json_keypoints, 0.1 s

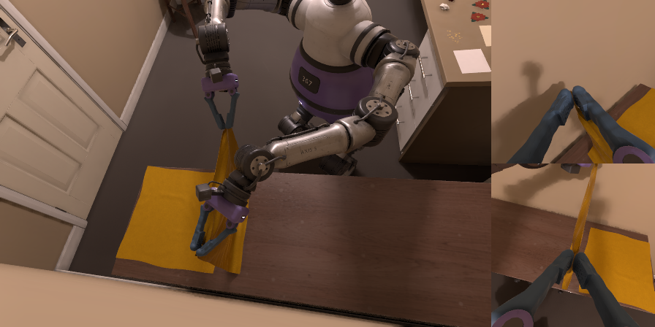R 615 152 1141, 45 62 -65, 74 -66 -11, 1. L 837 377 1144, 92 23 -32, 25 -97 1, 1. Camera 754 577 1688, -17 -47 -87, -79 60 -17
{"right": {"points": [560.5, 78.2, 1218.3, 606.8, 159.1, 1141.9, 622.6, 145.1, 1139.6]}, "left": {"points": [727.2, 349.8, 1182.6, 840.0, 367.1, 1143.8, 834.7, 387.7, 1143.6]}}

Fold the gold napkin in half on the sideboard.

{"right": {"points": [562.9, 73.4, 1237.3, 610.8, 155.4, 1163.2, 625.5, 142.1, 1160.7]}, "left": {"points": [727.4, 348.6, 1198.9, 841.7, 364.3, 1164.3, 837.2, 383.8, 1164.3]}}
